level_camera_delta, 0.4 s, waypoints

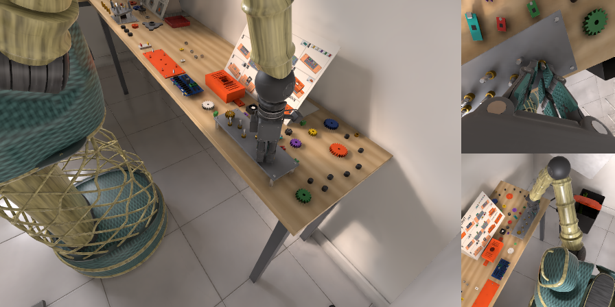R 136 500 440, 9 100 -2, -12 -1 -99, 14. Base. Camera 568, 5 75 66, 100 -7 0

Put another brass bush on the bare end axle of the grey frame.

R500501500500500500515 B500500500
